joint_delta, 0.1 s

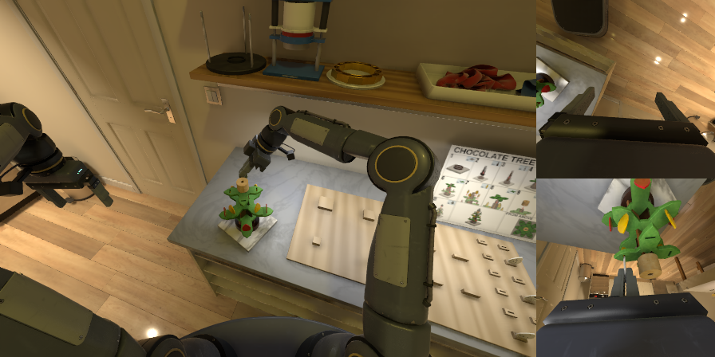R joints -9 48 22 65 -2 64 -69, 556 69 1110, -3 58 -82, -100 -6 -1, 2. L joints 4 11 -25 79 -13 82 -28, 400 464 1163, 0 0 -100, 0 100 0, 110. Torso joints 570. Base. Camera 54 -1 1586, 70 -2 -71, -3 -100 0

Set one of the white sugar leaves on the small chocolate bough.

R497504499498499498502503 B500500500
